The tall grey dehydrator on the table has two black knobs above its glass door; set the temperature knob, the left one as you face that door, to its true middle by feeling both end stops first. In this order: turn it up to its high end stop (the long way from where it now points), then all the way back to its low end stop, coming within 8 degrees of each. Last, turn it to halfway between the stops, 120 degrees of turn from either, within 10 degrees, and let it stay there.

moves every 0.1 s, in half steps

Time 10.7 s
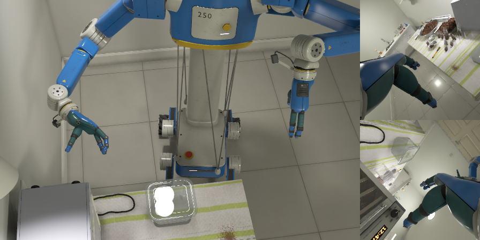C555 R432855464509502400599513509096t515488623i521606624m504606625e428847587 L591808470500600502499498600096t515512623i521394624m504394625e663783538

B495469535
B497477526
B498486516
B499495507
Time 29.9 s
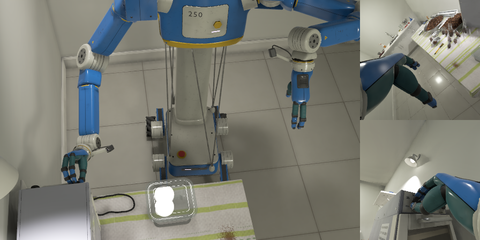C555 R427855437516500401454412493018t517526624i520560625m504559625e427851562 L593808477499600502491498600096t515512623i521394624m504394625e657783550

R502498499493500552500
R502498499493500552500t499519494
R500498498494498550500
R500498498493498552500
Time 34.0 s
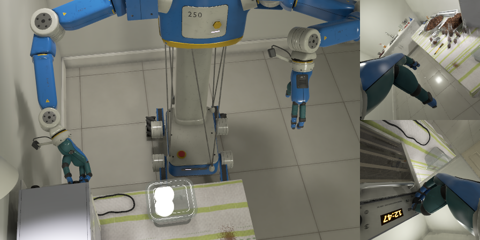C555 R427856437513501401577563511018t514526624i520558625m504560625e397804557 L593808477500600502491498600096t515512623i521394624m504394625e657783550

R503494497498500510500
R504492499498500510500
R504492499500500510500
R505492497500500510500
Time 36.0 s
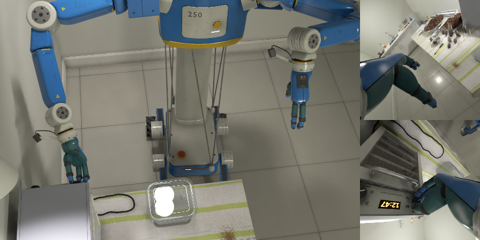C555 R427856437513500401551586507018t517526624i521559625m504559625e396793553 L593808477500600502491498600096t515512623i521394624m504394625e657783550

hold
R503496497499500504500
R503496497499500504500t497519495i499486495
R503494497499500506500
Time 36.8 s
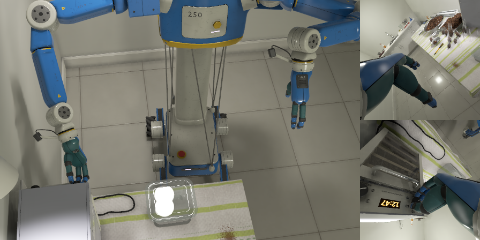C555 R427856437513500401548588506018t517526624i521559625m504559625e396791553 L593808477500600502491498600096t515512623i521394624m504394625e657783550

hold
Rt496519494
hold
R502496499501500496500
R504496499502500490500
R505498497502500484500
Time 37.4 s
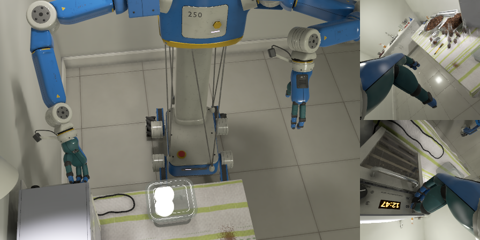C555 R427856437513501401552585507018t516526624i521558625m504559625e396792553 L593808477500600502491498600096t515512623i521394624m504394625e657783550

R505498497502500476500
R505496497503500470500
R505496497505500464500
R507494498503500462500
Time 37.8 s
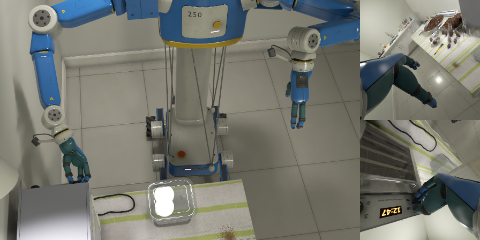C555 R427857437513501401569571510018t512526624i521557625m504560626e396800556 L592808477500600502491498600096t515512623i521394624m504394625e657783550

R507494498504500460500
R509494496504500460500
R509492496504500460500t503520494i499489495m500493497
R509492496504500460500
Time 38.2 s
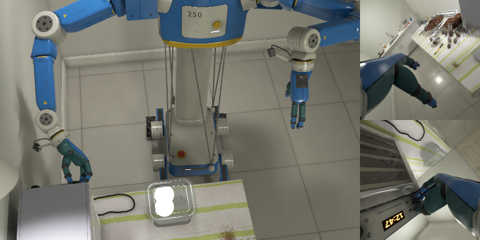C555 R427857437513501401586549512018t512526624i521557625m504560625e398808557 L592808477500600502491498600096t515512623i521394624m504394625e657783550

R507492496504500460500
R507492498504500460500
R507492498504500460500
R507492498506500460500
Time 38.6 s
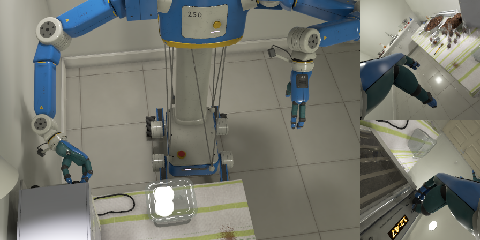C555 R428856437513502401596523513018t512526624i521557625m504560625e400815557 L593808477500600502491498600096t515512623i521394624m504394625e657783550

R505492497505500462500t504520494
R505490497504500460500
R505490497504500460500
R505492497504500460500
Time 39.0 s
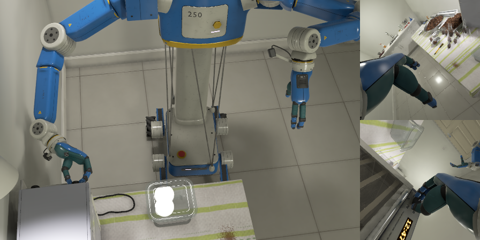C555 R428856437514502401599496514018t514526624i521558625m504560625e403820556 L593808477500600502491498600096t515512623i521394624m504394625e657783550

R503492497504500460500
R503492497504500460500
R503490497504500460500
R503490497506500460500
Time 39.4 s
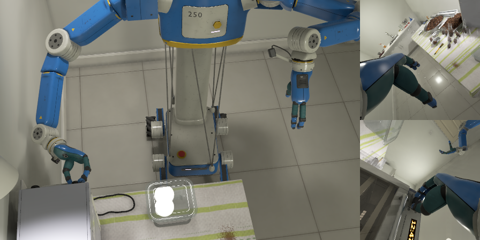C555 R428856437515502401594468513018t514526624i521558625m504560625e406826555 L593808477500600502491498600096t515512623i521394624m504394625e657783550

R503490497506500460500
R503490497504500460500
R503492497504500460500
R501492496504500460500
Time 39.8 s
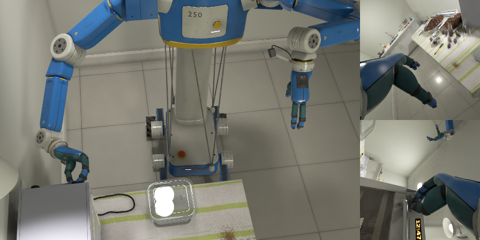C555 R428856437515502401583446512018t515526624i521558625m504559625e410831554 L593808477500600502491498600096t515512623i521394624m504394625e657783550

R501492496504502460500
R501492496504502460500
R500492498504500460500
R500492498505500462500
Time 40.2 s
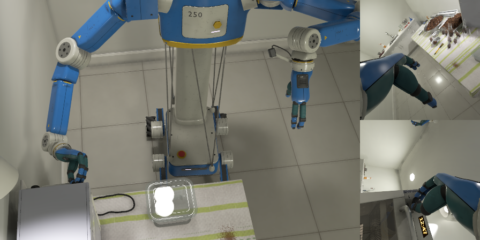C555 R428855437516502401563423509018t515526624i521558625m504559625e414836554 L593808477499600502491498600096t515512623i521394624m504394625e657783550

R500492498505500462500
R500492498504500466500
R500492498503500470500
R500494498502500476500
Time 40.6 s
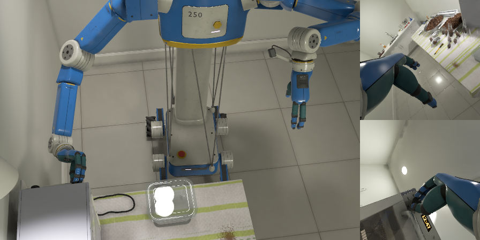C555 R428855437516502401545411505018t515526624i521558625m504559625e416839555 L593808477499600502491498600096t515512623i521394624m504394625e657783550

R500494498500502482500e505504495
R500494498501500488500
hold
hold
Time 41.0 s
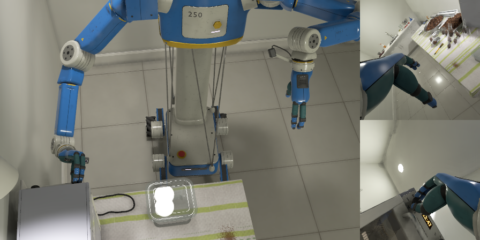C555 R428855437516502401538408505018t515526624i521558625m504559625e417840555 L593808477499600502491498600096t515512623i521394624m504394625e657783550

R502498500
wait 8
Rt502512497i500493498m500496499
Rt500502500i500499500m500499500
Rt500498500i500502500m500502500
Rt500496500i500504500m500504500
Rt500493500i500511500m500510500
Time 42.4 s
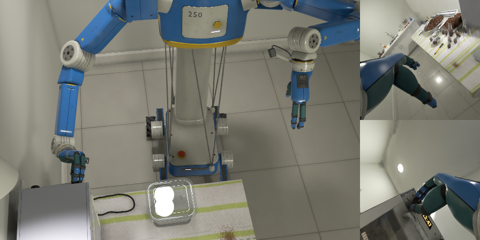C555 R428855437516502401538408505023t514523624i521560625m504561625e417840555 L593808477499600502491498600096t515512623i521394624m504394625e657783550

Rt501490500i500517500m500513499
Rt501495500i500512500m500511500
R501496504t501500500
hold
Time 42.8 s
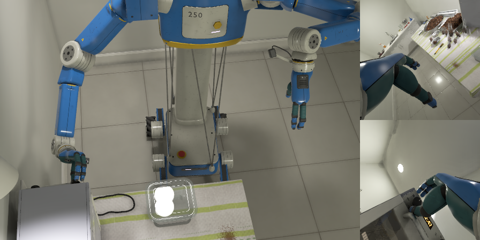C555 R428855437516502401538408505042t515518624i521575625m504574625e417840554 L593808477499600502491498600096t515512623i521394624m504394625e657783550

hold
Rt500501500
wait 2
R498494508
R496494516
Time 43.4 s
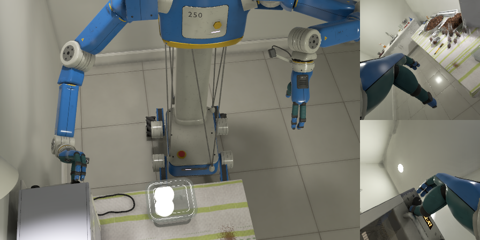C555 R428855437516502401538408505041t515519624i521575625m504575625e417840555 L593808477499600502491498600096t515512623i521394624m504394625e657783550

R496494526
R496496532
R497496538
R497496538
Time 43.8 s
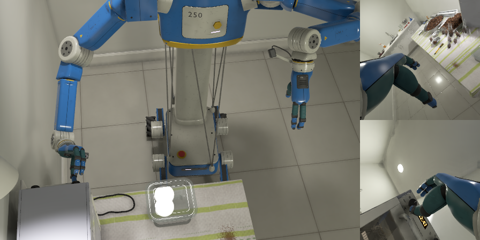C555 R427855443516502401538408504041t515519624i521575625m504575625e414839561 L593808477499600502491498600096t515512623i521394624m504394625e657783550

R497496536
R497496530
R499496520
hold
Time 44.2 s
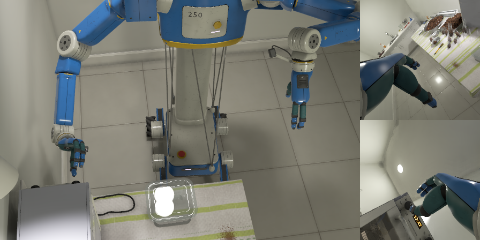C555 R426855449516502401538408505041t515519624i521575625m504575625e412839566 L593808477499600502491498600096t515512623i521394624m504394625e657783550

hold
hold
R499496514t500488500i500512500m500512500
R498496526t500476500i500524500m500522500
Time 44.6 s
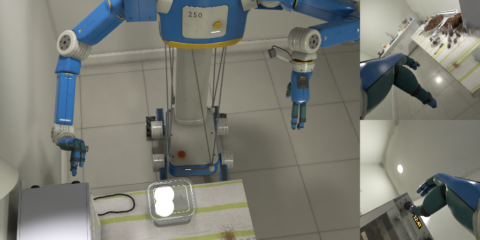C555 R426855449516502401538408505046t515517624i521577625m504577626e412839567 L593808477499600502491498600096t515512623i521394624m504394625e657783550

R496496534t500474500i500526500m500526501
R496498534t500481499m500521499
R496498534t500489498i500508498
R496496532i500503499
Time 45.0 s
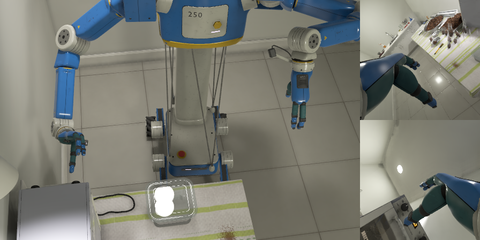C555 R425855456516502401538408505096t515490624i521604625m504605625e410838573 L593808477499600502491498600096t515512623i521394624m504394625e657783550

R497496530t500498499
R497498528
R497498528
R497498528
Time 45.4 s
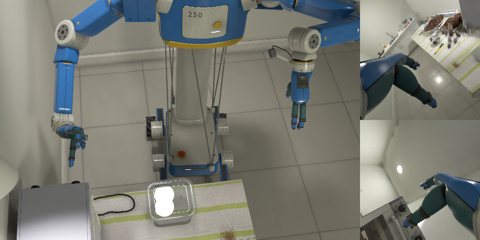C555 R424855461516502401538408504096t515488623i521604625m504607625e409837578 L593808477499600502491498600096t515512623i521394624m504394625e657783550

R498496526
R498498524
R501498523
R501498521
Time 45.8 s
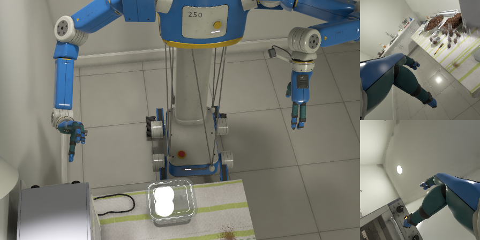C555 R424855466516502401538408505096t515488623i521605625m504607625e408836582 L593808477499600502491498600096t515512623i521394624m504394625e657783550

R500496518
R498496518
R498496516
R499496512
